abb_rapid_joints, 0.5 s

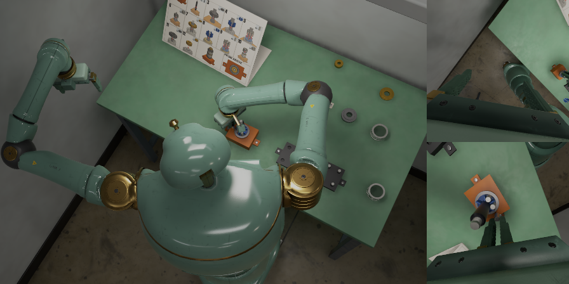R joints 80 18 -106 100 99 -86 71, 379 -40 949, 0 0 -100, -65 76 0, 10. L joints 106 74 -82 103 153 -141 85, 394 419 1250, 0 0 -100, 0 -100 0, 110. Torso joints 448. Base. Camera -265 -117 2548, 34 8 -94, 0 -100 -9
T_ROB_R: MoveAbsJ [79.6,17.9,-106.2,99.8,98.6,-86.2,70.6], vmax, fine, tool0;
T_ROB_R: g_MoveTo 10.2;
T_ROB_L: MoveAbsJ [106.5,74.1,-82.3,103.4,153.3,-140.6,85.5], vmax, fine, tool0;
T_ROB_L: g_MoveTo 110.0;
Set_torso [448.4];
Set_base [0.0,0.0,0.0];

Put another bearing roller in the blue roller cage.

T_ROB_R: MoveAbsJ [79.3,20.9,-107.0,102.1,97.0,-85.7,71.1], vmax, fine, tool0;
T_ROB_R: g_MoveTo 0.0;
T_ROB_L: MoveAbsJ [106.4,74.1,-82.3,103.3,153.2,-140.6,85.4], vmax, fine, tool0;
Set_base [0.1,0.1,0.0];
